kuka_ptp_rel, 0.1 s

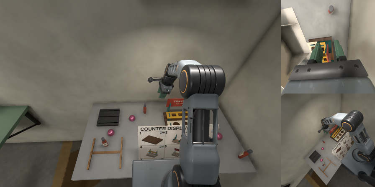R joints 3 37 91 14 55 -104, 561 10 1025, -1 20 -98, 100 4 -1, 36. Torso joints 592. Base. Camera 19 164 1620, 68 -2 -73, -3 -100 0

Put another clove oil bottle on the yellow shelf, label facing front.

PTP_REL {A1 -2.24, A2 2.69, A3 -2.92, A4 -0.13, A5 1.31, A6 -4.74}
